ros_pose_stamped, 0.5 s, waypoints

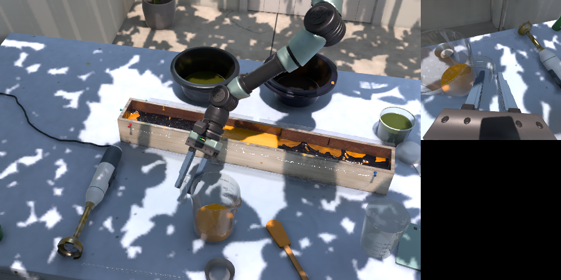R 608 -270 88, 69 -28 -67, -40 -92 -3, 28. Camera 1489 -66 1143, -70 -11 -70, -17 98 1
pose: {position: {x: 0.6081, y: -0.2700, z: 0.0882}, orientation: {x: 0.893, y: -0.191, z: 0.401, w: 0.070}}
gripper: {position: 0.0278}

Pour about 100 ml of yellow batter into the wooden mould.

pose: {position: {x: 0.5682, y: -0.2535, z: 0.1299}, orientation: {x: 0.893, y: -0.191, z: 0.401, w: 0.070}}
